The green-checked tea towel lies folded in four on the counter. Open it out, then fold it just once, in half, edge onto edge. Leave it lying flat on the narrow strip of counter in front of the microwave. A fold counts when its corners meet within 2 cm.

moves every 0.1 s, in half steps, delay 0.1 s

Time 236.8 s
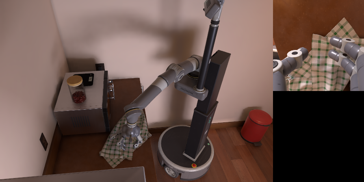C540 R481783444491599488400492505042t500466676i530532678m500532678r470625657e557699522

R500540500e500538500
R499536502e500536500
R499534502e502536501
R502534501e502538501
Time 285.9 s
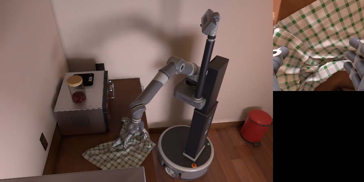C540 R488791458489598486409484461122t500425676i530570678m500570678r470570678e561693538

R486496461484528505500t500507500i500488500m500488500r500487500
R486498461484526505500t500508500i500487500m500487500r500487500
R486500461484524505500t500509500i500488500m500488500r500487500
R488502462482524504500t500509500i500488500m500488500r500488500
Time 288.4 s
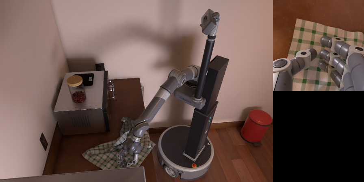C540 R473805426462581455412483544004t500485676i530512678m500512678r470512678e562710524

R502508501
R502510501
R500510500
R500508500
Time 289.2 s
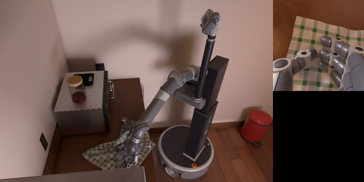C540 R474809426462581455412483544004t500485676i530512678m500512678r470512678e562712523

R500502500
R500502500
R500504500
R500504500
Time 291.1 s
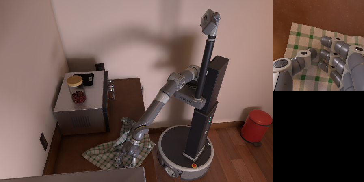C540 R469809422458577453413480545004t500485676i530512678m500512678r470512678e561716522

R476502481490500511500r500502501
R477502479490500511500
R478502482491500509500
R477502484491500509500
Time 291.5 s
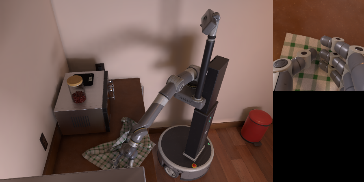C540 R465809419453571448414478546004t500485676i530512678m500512678r470512678e560720521

R477502484491500509500
R479502485491500509500r500502500
R478502482488502510500
R476502481488502510500
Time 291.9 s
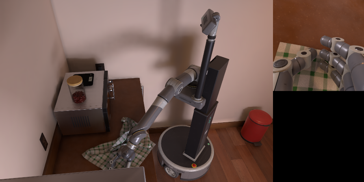C540 R459808414448564444416475548004t500485676i530512678m500512678r470513678e558726520

R476502481490500511500
R475500483488500510500
R478500482488502510500r500500501
R481502484490502511500
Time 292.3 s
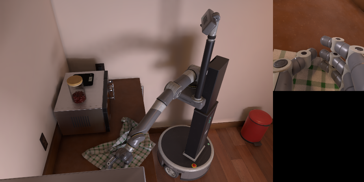C540 R454808410443556439418473551004t500485676i530512678m500512678r470514678e557733519

R485502485491500509500r500499500
R486502488492500507500
R487502491r500499500
R495500493496500503500r500499500
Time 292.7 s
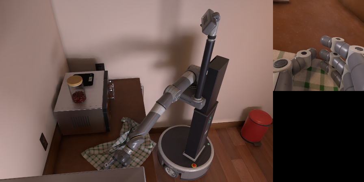C540 R450808408440549437420471553004t500485676i530512678m500512678r470513678e556740519

R496500498
hold
hold
hold
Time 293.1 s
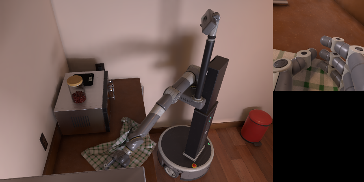C540 R449808406439547436421471554004t500485676i530512678m500512678r470512678e556743519

R505490503
R510478507503500499500
R513460514505500498500
R517452520507498495500
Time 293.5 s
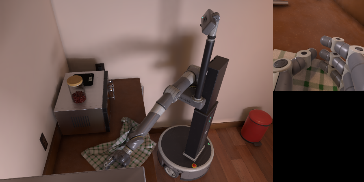C540 R450806407439547436421471554004t500485676i530512678m500512678r470512678e557738519

R519454524510498494500
R523460525513498493500t500496500i500504500m500504500r500504500
R526468527515496492500i500505500m500505500r500505500
R526474533519496490500t500497500i500504500m500504500r500504500
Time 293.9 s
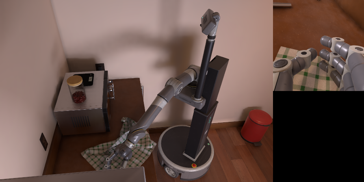C540 R453798411441552438419470551004t500485676i530512678m500512678r470512678e559723521

R531480545523494490500t500493500i500507500m500507500r500507500
R539482551529490488500t500496500i500504500m500504500r500503500
R544482559531488487500t500491500i500509500m500509500r500509500
R546484564532488485500t500497500i500503500m500503500r500503500
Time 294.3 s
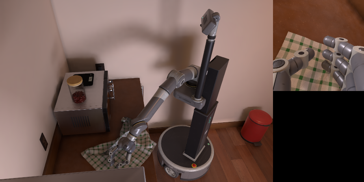C540 R460793420448565445415468543015t500480676i530518678m500518678r470519678e561710525

R546490564533488483500t500490500i500510500m500510500r500510500
R545492561532486483500t500497500i500503500m500503500r500503500
R542494558530486482500t500489500i500510500m500510500r500510500
R540496554530486482500t500491500i500508500m500508500r500509500
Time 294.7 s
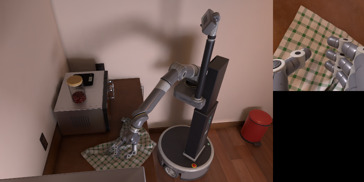C540 R472791434462583459408470525032t500471676i530527678m500527678r470527678e563699530

R539500551529486483500
R536504552527486482500i500504500m500504500r500504500
R537508555525486482500
R536510557525486482500
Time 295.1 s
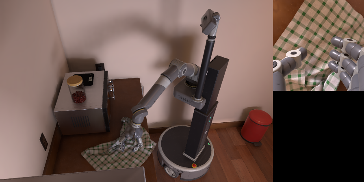C540 R481792446476593474403478510048t500463676i530535678m500535678r470535678e564696533

R533514558525486482500
R531514554524486481500
R525514547521488481500
R522512536517490484500
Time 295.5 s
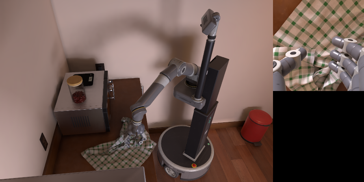C540 R489795459491599489401490496050t500462676i530535678m500535678r470535678e562695535

R516510526513492489500
R510508519508494493500
R506504510505498496500
hold
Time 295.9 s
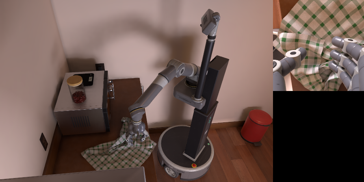C540 R492797465499600497401499490050t500462676i530535678m500535678r470535678e561697534

hold
R500498500503496499500t500499500i500501500m500501500r500501500
R500498500503492499500
R503500499500490500500
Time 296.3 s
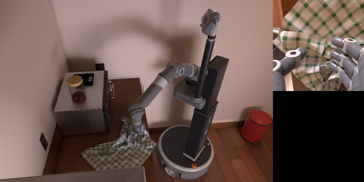C540 R493797465501600499401500488050t500462676i530535678m500535678r470536678e560698534

R503500499500486500500
R502500501498482499500
R503502499498480499500
R504502500497476501500
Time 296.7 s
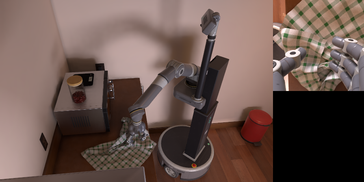C540 R493798465501600499403501478051t500462676i530536678m500536678r470536678e560698534

R507502499499474502500
R506502501499470502500
R507504499498468499500
R507502499498468499500
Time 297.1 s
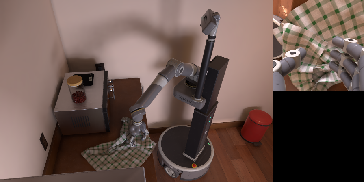C540 R495798464501600498409500458051t500462676i530536678m500536678r470536678e559697536

R507500499497466501500
R507500499497464501500
R506502501497466501500
R507504499497466501500
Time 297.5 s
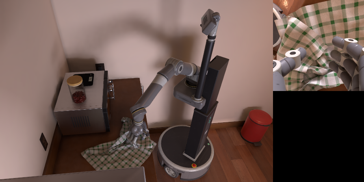C540 R497799464501600497421499438051t500462676i530536678m500536678r470536678e558695538

R507502499497464501500
R507504499499466502500
R504506500499468502500
R505506498497468501500
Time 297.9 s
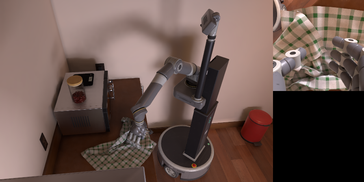C540 R499799464501600495443497418051t500462676i530536678m500536678r470536678e557694540

R506504501497470501500
R505506503499472502500
R504508502499470502500
R507514499497468501500
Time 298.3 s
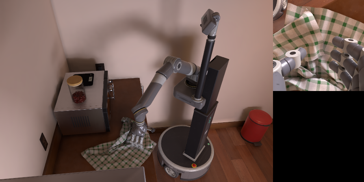C540 R500801464501600494464495407051t500462676i530536678m500536678r470536678e556694542

R507516499496466503500
R508516502498466504500
R508516502498466504500
R507516499497470501500
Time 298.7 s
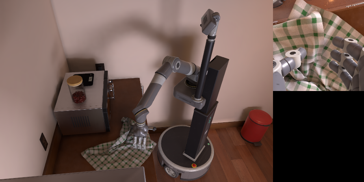C540 R502804464501600493490493401051t500462676i530536678m500536678r470536678e554694543

R504514502499476502500
R502510501499482502500
R503506499499488502500
hold
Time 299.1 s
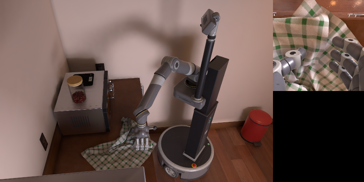C540 R504807464501600492509492401051t500462676i530536678m500536678r470536678e553695544

hold
hold
R502502501
R502506501
R500510500
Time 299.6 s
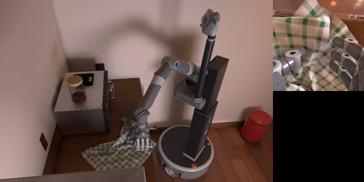C540 R504808464501600492512492401051t500462676i530536678m500536678r470536678e553695544

R500512500
R502510501
R502506501
R501504503
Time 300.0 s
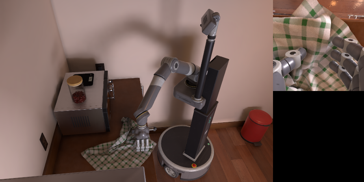C540 R504810464501600492511492401051t500462676i530536678m500536678r470536678e552696544

R501506503
R500506500
R501504498
R500504500
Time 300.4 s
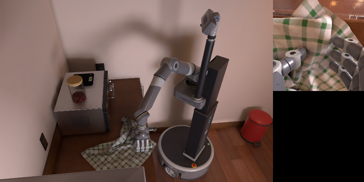C540 R504812464501600492511492401051t500462676i530536678m500536678r470536678e552697544

R502502501
R502502501
R500504500
R500506500
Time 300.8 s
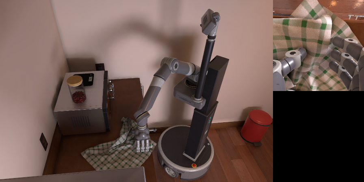C540 R504812464501600492511492401051t500462676i530536678m500536678r470536678e552697544

R500500500
Rt500499500
hold
hold
hold
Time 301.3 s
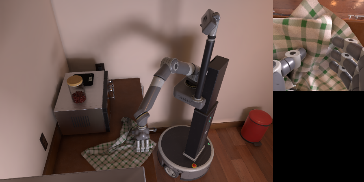C540 R504812464501600492511492401051t500462676i530536678m500536678r470536678e552697544

hold
R499500502t500501500i500499500m500499500r500499500
R500498504t500506498i500497499m500497499r500497499
R499500506t500510498i500495499m500495499r500495499
R501500507t500513497i500493499m500493499r500493499
R502500505i500494499m500494499r500494499
R500500504t500508498i500494499m500494499r500494499
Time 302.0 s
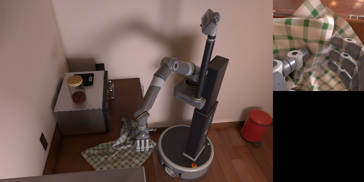C540 R504812465501600492512492401039t500469674i530532677m500532677r470532677e552696544

R499500506t500506499i500495499m500495499r500494499
R501500507t500505500i500495500m500495500
R501500507t500505500i500496500m500496500r500496500
R499500506t500504500i500496500m500496500r500496500
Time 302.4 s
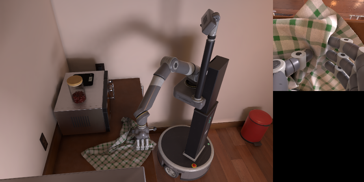C540 R504812466501600492511492401026t500477673i530527677m500526676r470526677e552696545

R497498505t500504499i500496500m500496500r500496500
Rt500504500i500496500m500496500r500496500
R499498502t500504500i500496500m500496500r500496500
Rt500504500i500496500
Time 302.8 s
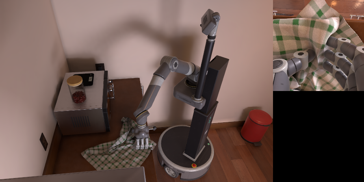C540 R504812467501600492511492401016t500482673i530521677m500521677r470521676e552695546

Rm500497500r500497500
Rt500500501
Rt500498502m500500501r500500501
Ri500500501m500500501r500500501
Rt500498501
Rt500498501
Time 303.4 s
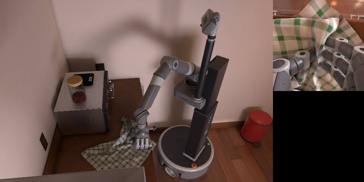C540 R503812467501600492511492401012t500482674i530518678m500518678r470518677e552695546

hold
Rt500501500i500499500m500499500r500499500
R501500503t500505498i500497499m500497499r500497499
Rt500509497i500495499m500495499r500495499
R500500504i500495499
Rt500506498i500496499m500496499r500496499
R501500503t500504498i500496499m500496499r500497499
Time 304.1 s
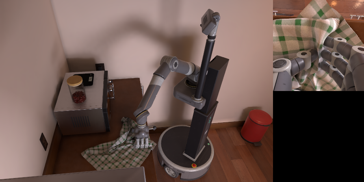C540 R503812468501600492511492401003t500488673i530514677m500514677r470514677e552695546

Rt500504499
Rr500498500
hold
Rt500504499i500498500m500496499r500498500
Rm500495499
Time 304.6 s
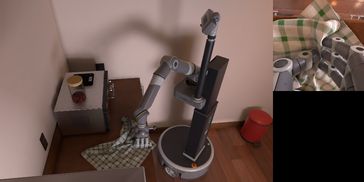C540 R503812468501600492511492401001t500490673i530511676m500514677r470511676e552695546

Rt500504499
Ri500498500r500499500
Rt500505498m500494498r500499500
Ri500498499
Ri500498499r500499500
Rr500499500
Rt500505498
R501494503501500498500
R503488504
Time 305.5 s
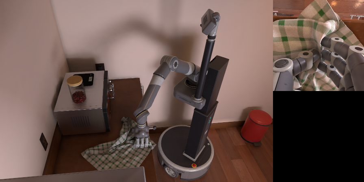C540 R504812468501600492511492401001t500490673i530509676m500514678r470508676e552695546

R507478504t500505498i500498500
R511470506503500499500m500493498
R510466507504500500500r500499500
R508468506504500500500
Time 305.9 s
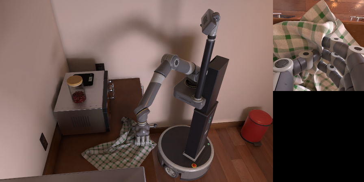C540 R505808469502600493511493401000t500491673i530508676m500514678r470508676e553692547

R508474506t500506498
R504482505
R502490501
R500496500i500499500m500492498r500499500
